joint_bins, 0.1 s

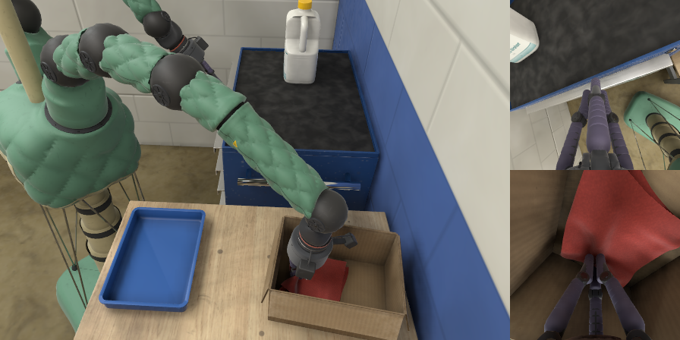R joints 76 47 15 42 -2 66 99, 197 -794 930, 0 18 -98, 10 -98 -17, 6. L joints -44 10 63 86 -102 18 94, 435 -195 1066, 51 -35 -79, -65 -75 -9, 17. Torso joints 355. Camera -200 -1089 1677, 50 55 -67, 75 -67 0

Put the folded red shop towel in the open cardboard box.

128 128 128 128 128 128 128 10 128 128 128 128 128 128 128 41 128
